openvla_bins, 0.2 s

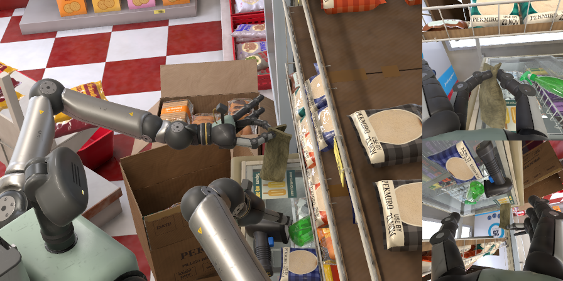R 101 167 1564, 32 24 92, -92 -15 36, 122, tips 0 -71 145, 23 69 147, 0 69 147, -23 69 147. L 148 -25 1835, 100 -5 -4, 0 72 -69, 3, tips 0 14 146, 23 -105 127, 0 -7 144, -23 -104 128. Camera 2109, -11 -78 -61

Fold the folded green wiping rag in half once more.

128 128 128 128 128 128 246 128 128 128 128 128 128 128 128 128 128 128 128 130 139 127 141 121 129 0 128 128 128 128 128 128 128 128 128 128 128 128
